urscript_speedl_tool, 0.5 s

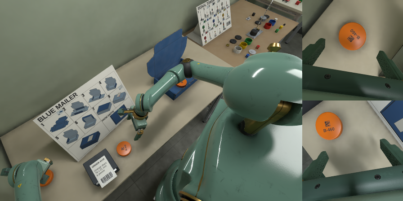R -89 776 348, -32 94 -12, -36 0 93, 110. L -471 784 121, -32 94 11, 32 0 95, 110. Base. Camera 868, 0 83 55, 100 -1 0

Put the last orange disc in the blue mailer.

speedl(in_tool([0.060, -0.085, 0.041, 0.12, 0.00, -0.29]), a=5) # right
rq_move(0) # right
speedl(in_tool([0.001, 0.000, 0.000, 0.00, 0.00, 0.00]), a=5) # left
rq_move(0) # left
set_base([0.000, 0.000, 0.000])
